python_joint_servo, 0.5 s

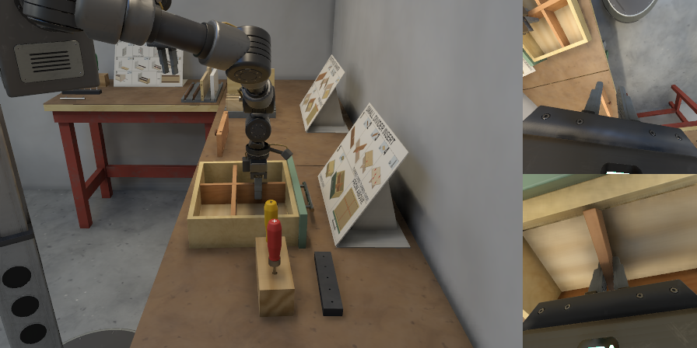R joints 73 9 -123 65 -51 -1 -1, 534 -151 866, 0 0 -100, -49 -87 0, 12. L joints 115 21 -114 132 -68 4 -132, 412 167 1189, 10 5 -99, -49 87 0, 26. Torso joints 940. Base. Camera -64 -1140 1469, 48 77 -42, 85 -53 0
right.servo_j([1.270, 0.160, -2.143, 1.133, -0.895, -0.024, -0.009])
right.gripper.move(0.012)
left.servo_j([2.006, 0.361, -1.982, 2.307, -1.195, 0.067, -2.308])
left.gripper.move(0.026)
torso.move(0.940)
base.move(0.000, 0.000, 0.000)

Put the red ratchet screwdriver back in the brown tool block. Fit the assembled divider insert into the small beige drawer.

right.servo_j([1.269, 0.163, -2.142, 1.141, -0.895, -0.032, -0.006])
right.gripper.move(0.036)
left.servo_j([2.008, 0.362, -1.981, 2.309, -1.195, 0.069, -2.307])
